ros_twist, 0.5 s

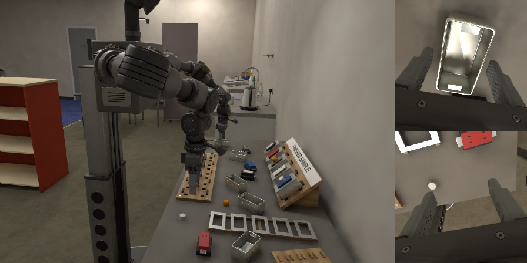R 384 -366 205, 0 0 -100, 1 -100 0, 70. L 419 586 47, 0 0 -100, -13 -99 0, 72. Base. Camera 500 -1132 619, -14 95 -29, 99 15 2

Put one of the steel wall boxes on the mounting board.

right_twist: {linear: {x: 0.000, y: 0.000, z: 0.000}, angular: {x: 0.00, y: 0.00, z: 0.00}}
right_gripper: {position: 0.070}
left_twist: {linear: {x: 0.001, y: -0.001, z: -0.001}, angular: {x: 0.01, y: 0.00, z: 0.00}}
left_gripper: {position: 0.042}
cmd_vel: {linear: {x: 0.000, y: 0.000}, angular: {z: 0.000}}
